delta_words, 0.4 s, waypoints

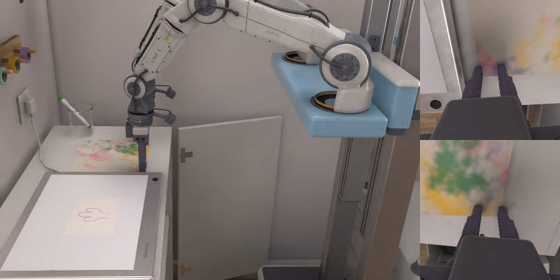R -185 640 1341, 0 100 0, -7 0 100, 22. L -171 639 1157, 0 100 0, -7 0 100, 21. Camera 653, 1 43 90, 100 -3 0

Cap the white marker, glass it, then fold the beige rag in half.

R down 4 near 6 tipaway 0 close 17 L down 4 away 5 tipaway 0 close 15
